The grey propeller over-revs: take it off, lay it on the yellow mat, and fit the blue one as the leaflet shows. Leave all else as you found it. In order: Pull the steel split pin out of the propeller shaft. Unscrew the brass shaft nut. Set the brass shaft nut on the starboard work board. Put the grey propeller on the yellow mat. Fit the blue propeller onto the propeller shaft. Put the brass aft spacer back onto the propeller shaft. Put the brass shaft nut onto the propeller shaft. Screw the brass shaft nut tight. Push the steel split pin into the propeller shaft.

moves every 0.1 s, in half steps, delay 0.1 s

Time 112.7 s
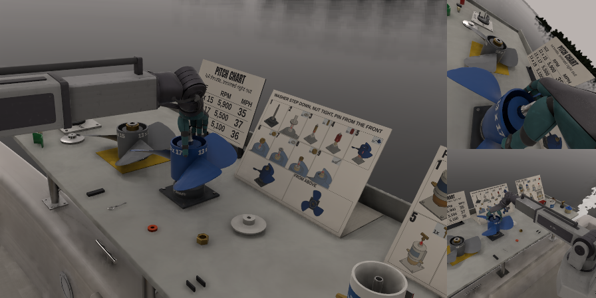C524 R480627545501600500502500600093t516496624i521606617m504604623r487602620l471602598e463576503

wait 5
Rt501558489i496479504r503491502
R500498500t500537498i497488503m502485501r502494501
Rt500506501i499498501m500498501r500499500
Rt500499500i500501500m500501500r500501500
Rr500500501l500501499
Rt500501500i500500499m500501499r501501500l500502499
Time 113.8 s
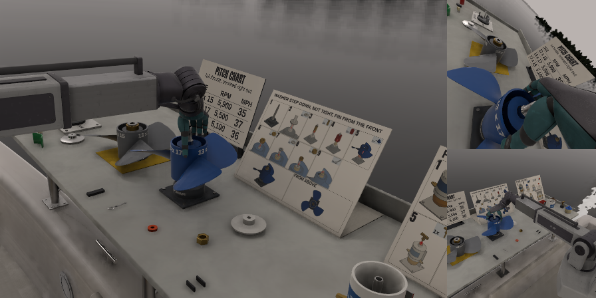C524 R480627545501600500502500600093t516493623i521608617m504606623r486602620l471602598e463576503

Rt500500499i500501499r501501499
Rt500497498i500504497m500504497r501504498l500504497
Rt501488495i500509494m500508495r501509495l500507495
Rt501485494i500510493m500511493r501511493l500508494
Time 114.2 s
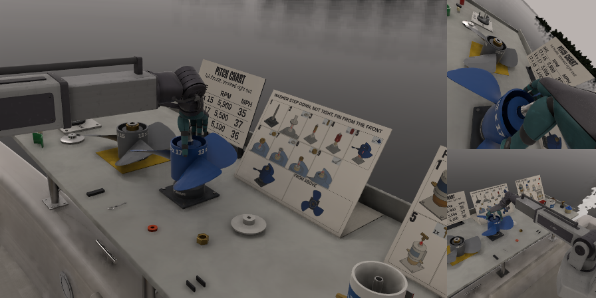C524 R480627545501600500502500600093t516492622i521610615m504607622r487605619l471605596e463576503

Ri500506496r500507495
Rt498494497r500507496l500504497
Ri500499501
Ri500498502
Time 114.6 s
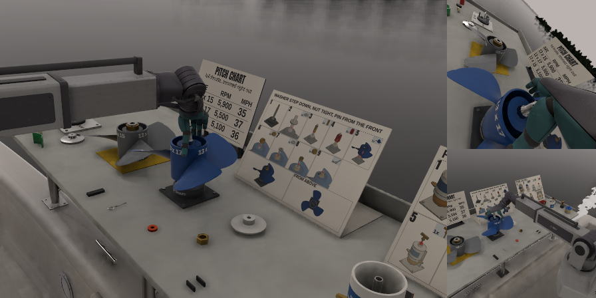C524 R480627545501600500502500600093t516478616i522619609m504618615r488616613l471612590e463576503

hold
Rt500500499
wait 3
Rt501499500
R503502501
R503504501501500502500
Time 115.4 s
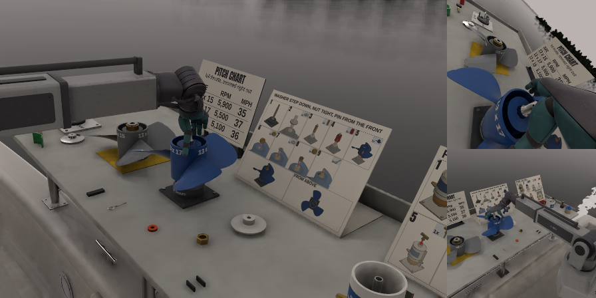C524 R480627545501600500502500600093t515477615i521617611m504618615r488619612l471613589e463576503

hold
hold
R497468499
R497438497
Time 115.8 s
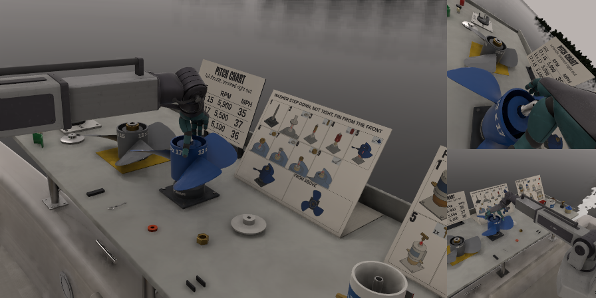C524 R480627545500600500502500600093t515476616i521617611m504618615r488619612l471613589e463577503

R501420496
R502418499
R489422516
R473436539
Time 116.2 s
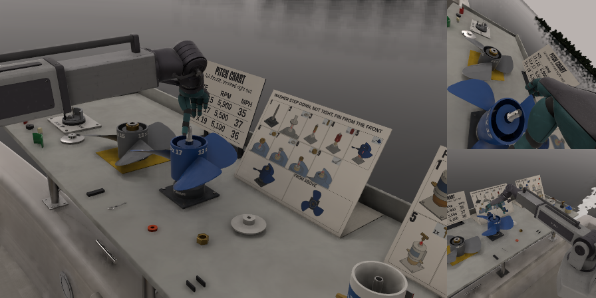C524 R480610545500600501502499600093t515476616i521617611m504618615r488619612l471613589e463564502

R456462563
R443488582
R434500587
R431502582500500500500
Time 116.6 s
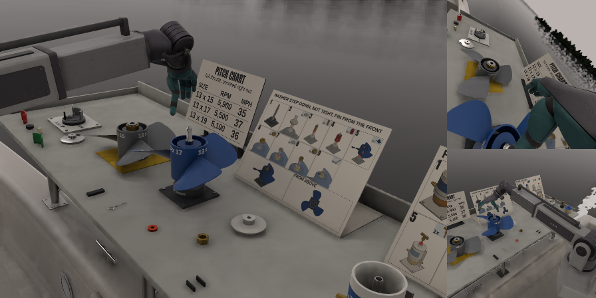C524 R469603559500600500502500600093t515476616i521617611m504618615r488619612l471613589e455556513

R429502583
R429502585
R431504584
R431506584
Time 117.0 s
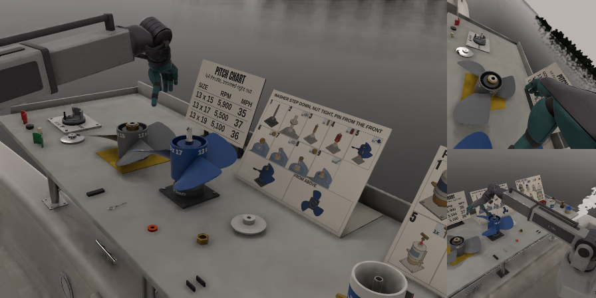C524 R454603577500600500502500600093t515476616i522617611m504618615r488619612l471613589e443556529

R430506587
R430508587
R432514586
R438526580
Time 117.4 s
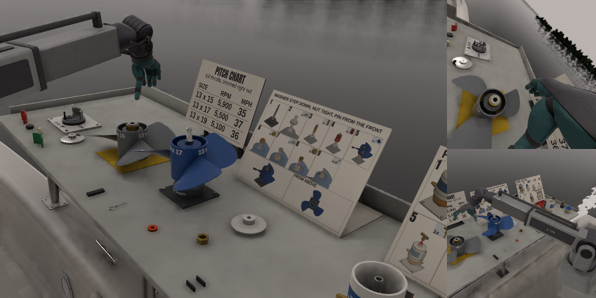C524 R438605596500600499502501600093t515476616i522617611m504618615r488619612l471613589e430557545

R453556560
R469584540
R486590522
R499576511
